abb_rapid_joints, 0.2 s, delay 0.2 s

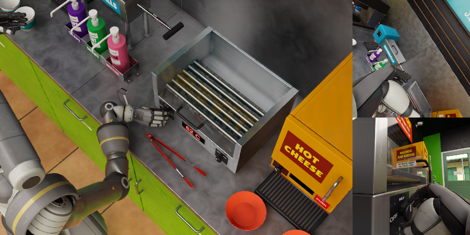R joints 48 1 -61 72 -51 -107 133, 651 -58 945, 80 -31 -52, 0 -86 51, 44, tips 13 11 105, 18 68 106, 3 67 106, -11 68 102, -23 70 92. L joints 141 55 -46 126 -86 104 -11, 346 146 1528, 66 -75 -9, -66 -63 41, 81, tips 13 10 103, 18 -89 104, 3 -89 105, -11 -90 102, -24 -88 86. Torso joints 260. Camera 70 -737 2446, 35 36 -87, 70 -71 -1
T_ROB_R: MoveAbsJ [48.1,0.7,-61.1,72.2,-50.7,-106.6,132.5], vmax, fine, tool0;
T_ROB_R: g_MoveTo 44.0;
T_ROB_R: Set_thumb [12.8,10.8,104.6];
T_ROB_R: Set_index [17.9,67.5,105.7];
T_ROB_R: Set_middle [2.9,67.3,105.5];
T_ROB_R: Set_ring [-10.5,67.9,102.2];
T_ROB_R: Set_little [-22.8,69.5,91.7];
T_ROB_L: MoveAbsJ [141.4,54.6,-46.4,126.3,-86.3,103.6,-10.7], vmax, fine, tool0;
T_ROB_L: g_MoveTo 80.6;
T_ROB_L: Set_thumb [12.6,10.3,103.3];
T_ROB_L: Set_index [17.8,-89.0,104.3];
T_ROB_L: Set_middle [3.3,-89.5,105.3];
T_ROB_L: Set_ring [-10.6,-90.1,102.1];
T_ROB_L: Set_little [-23.6,-87.9,85.7];
Set_torso [259.9];

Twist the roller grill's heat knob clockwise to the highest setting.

T_ROB_R: MoveAbsJ [48.1,0.7,-61.1,72.3,-50.7,-106.6,132.6], vmax, fine, tool0;
T_ROB_R: g_MoveTo 38.8;
T_ROB_R: Set_thumb [12.8,14.8,104.6];
T_ROB_R: Set_index [17.9,63.5,105.7];
T_ROB_R: Set_middle [2.9,63.3,105.5];
T_ROB_R: Set_ring [-10.5,63.9,102.2];
T_ROB_R: Set_little [-22.8,66.5,91.8];
